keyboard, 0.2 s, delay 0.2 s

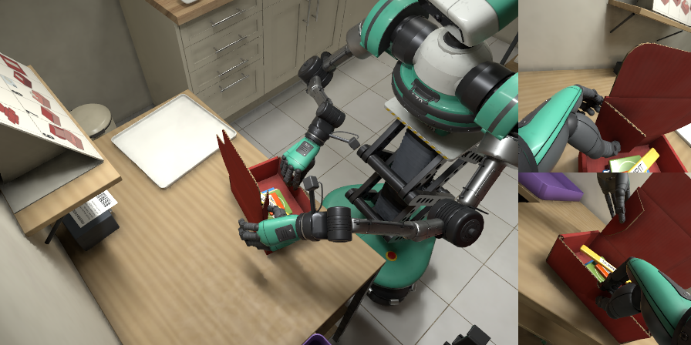R 82 903 632, -19 96 -19, -67 -27 -69, 0, tips 15 37 124, 21 52 126, 4 49 122, -12 44 120, -27 47 109. L -26 803 468, -41 62 67, 86 1 52, 62, tips 15 -7 124, 21 -85 126, 4 -84 125, -12 -85 121, -27 -86 109. Base. Camera 1785, -2 80 60, 100 3 0

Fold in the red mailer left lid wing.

R> index 0 -1 0 L> d1 r1 w4 x19 index 0 9 0 middle 0 8 0 ring 0 7 0 little 0 8 0
